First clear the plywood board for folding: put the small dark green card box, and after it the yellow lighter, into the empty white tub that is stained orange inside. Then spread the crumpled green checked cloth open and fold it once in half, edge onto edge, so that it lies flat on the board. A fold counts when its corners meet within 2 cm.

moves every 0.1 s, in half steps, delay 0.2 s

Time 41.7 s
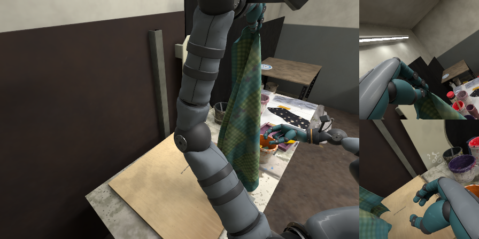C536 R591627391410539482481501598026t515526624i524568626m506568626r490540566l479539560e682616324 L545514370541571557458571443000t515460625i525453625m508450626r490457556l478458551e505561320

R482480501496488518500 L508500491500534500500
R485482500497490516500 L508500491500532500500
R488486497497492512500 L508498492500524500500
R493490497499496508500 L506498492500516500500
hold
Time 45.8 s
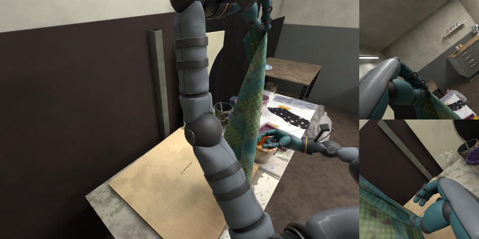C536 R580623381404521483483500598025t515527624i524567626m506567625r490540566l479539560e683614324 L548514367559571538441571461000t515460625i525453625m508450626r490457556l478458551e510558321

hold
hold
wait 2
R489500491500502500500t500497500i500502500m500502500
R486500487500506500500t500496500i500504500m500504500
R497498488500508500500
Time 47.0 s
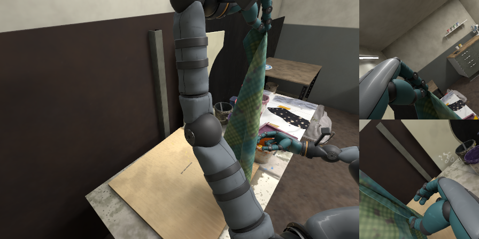C536 R578623377402520491491500600032t515523624i524571626m506571625r490540566l479539560e680592327 L548514367559571538441571461000t515460625i525453625m508450626r490457556l478458551e510558321

R482508481499518497500e471476520
R474510489499508497500
R467506494
R466506498
R478504499
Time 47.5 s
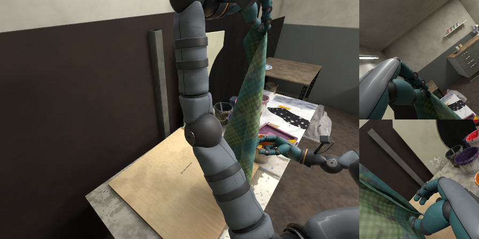C536 R573625374402521503503500600032t515523624i524571626m506571625r490540566l479539560e673585332 L548514367559571538441571461000t515460625i525453625m508450626r490457556l478458551e510558321

hold
hold
Rt500503500i500496500m500497500
Rt500505500i500494500m500495500
Rt500505500i500494500m500495500
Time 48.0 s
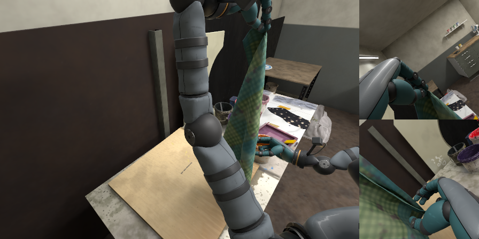C536 R569626374402521503503500600032t515523624i524571626m506571625r490540566l479539560e670585335 L548514367559571538441571461000t515460625i525453625m508450626r490457556l478458551e510558321

Rt500505500i500493500m500494500
Rt500504500m500494500
Rt500504500
Rt500501499i500497499m500499499
Rt500507498i500494498m500497498r500500498l500500499
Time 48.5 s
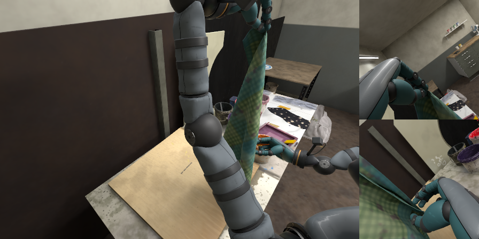C536 R569626374402521503503500600016t515530624i524561626m506562626r490540566l479539560e670585335 L548514367559571538441571461000t515460625i525453625m508450626r490457556l478458551e510558321

Rt500501500i500497500m500497500r500500499l501500500
Rt500502501i500496501m500496501r500500501l501500500
Rt500501501i500497501m500497501r500500501
Rt500503501i500494500m500495500
Rt500505500i500493499m500495500
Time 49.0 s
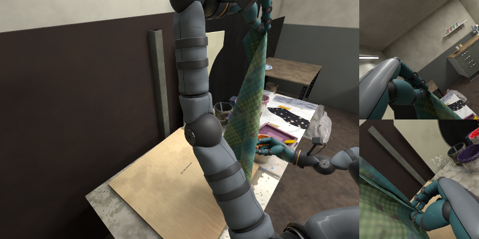C536 R569626374402521503503500600007t515534624i524555626m506557625r490540566l479539560e670585335 L548514367559571538441571461000t515460625i525453625m508450626r490457556l478458551e510558321

Rt500505500i500494499m500495500
R499498497t500506500i500495499m500495500
Rt500506500m500494500
R501498498t500508499
Rt500508498i499496499m499496498
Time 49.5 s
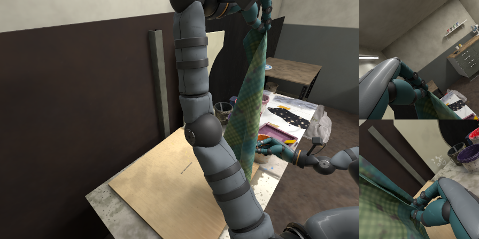C536 R569626374402521503503500600000t515538626i525549625m507551627r490540566l479539560e670584335 L548514367559571538441571461000t515460625i525453625m508450626r490457556l478458551e510558321

Rt501516495i497494498m499492496r500500498l500500498
Rt502522492i496491496m498489494r500500497
Rt501522491i496490496m499489494r500500497l500500497
Rr500500497 L502500496
Rr500500497l501500497
Rr500500497
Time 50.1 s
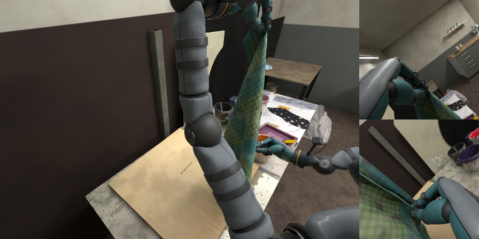C536 R569625375402521503503500600000t515540625i523547625m507548626r490540563l479539557e670584335 L548514367559571538441571461000t515460625i525453625m508450626r490457556l478458551e510558321

Rm497492495r500500497l500500498
Rr500500497l500500498
Rl500500498
Rr500501498l500501498
hold
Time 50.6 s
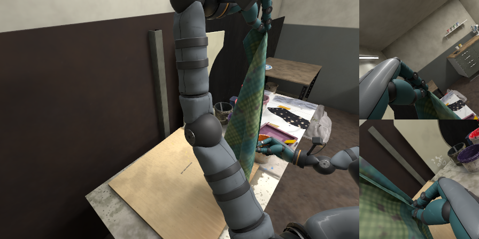C536 R569625375402521503503500600000t515540625i524547625m505548625r491540558l479539553e670584335 L548514367559571538441571461000t515460625i525453625m508450626r490457556l478458551e510558321

Rl500501499
Rr499501499l500501499
hold
Rr499501499l500501499
Rr500502499
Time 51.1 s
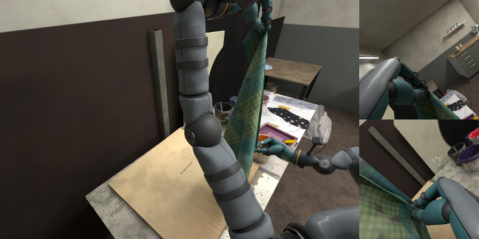C536 R569625375402521503503500600000t515540625i524547625m505548625r490541557l478541552e670584335 L548514367559571538441571461000t515460625i525453625m508450626r490457556l478458551e510558321

hold
hold
hold
hold
hold
hold
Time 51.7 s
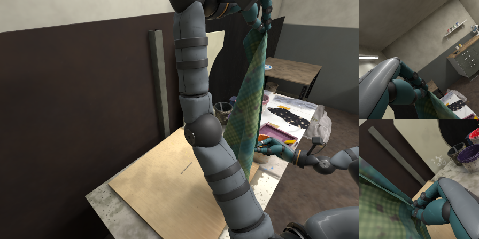C536 R569625375402521503503500600000t515540625i524547625m505548625r490543556l478542551e670584335 L548514367559571538441571461000t515460625i525453625m508450626r490457556l478458551e510558321

hold
hold
hold
hold
hold
hold
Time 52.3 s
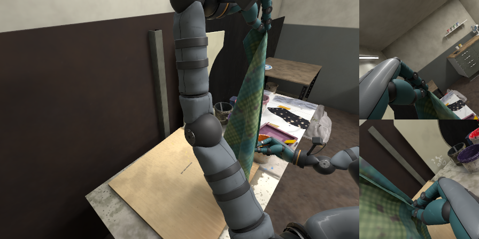C536 R569625375402521503503500600000t515540625i524547625m505548625r490543556l478542551e670584335 L548514367559571538441571461000t515460625i525453625m508450626r490457556l478458551e510558321

hold
hold
hold
R503482512501490498500 L486506492499494502500
R507468525502480496500 L471512487497490501500e471514496
R507468525502480496500 L469512486497490501500
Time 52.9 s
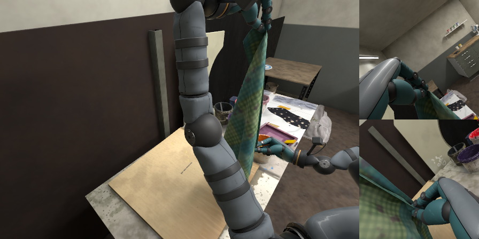C536 R569625375402521502502500600000t515540625i524547625m505548625r490543556l478542551e671584334 L548514367559571539441570461000t515460625i525453625m508450626r490457556l478458551e509559321

R505476518500484496500 L475510487497490501500
R506480516499486497500 L479510489497492501500
R503478514501484498500 L479508489497492501500
R504480515502486496500 L477508488497492501500
R507478518502488495500e503582503 L473510486497490503500e492504499
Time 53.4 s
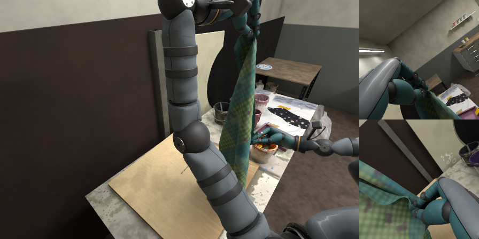C536 R571618381404524485485500599000t515540625i524547625m505548625r490543556l478542551e676592332 L540518364554572542444569454000t515460625i525453625m508450626r490457556l478458551e502562319

R507470518502484496500e494580508 L469512486497490503500e480510491
R510468517500482496500e484552512 L469512486497488501500
R504460511502480496500 L463514484497488501500
R503450503507484490500 L454518480497484503500
R502440496512490483500 L442522477494478504500
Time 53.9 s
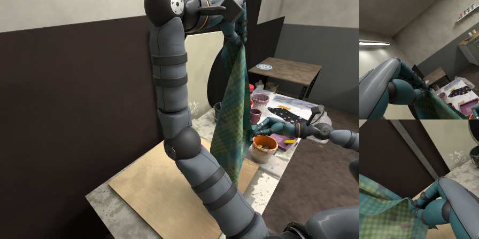C536 R573611386409529471470500595000t515541625i524547625m505548625r490543556l478542551e674607334 L532521361549574546448567446000t515460625i525453625m508450626r490457556l478458551e497565316

R500436489517498477500 L435524474494476504500
R500440485521506472500 L435524474494478504500
R498440479524508471500 L437524475494478504500
R500438476524510471500 L437524475494476504500
R498436471524510471500 L436524476494476504500e471514466
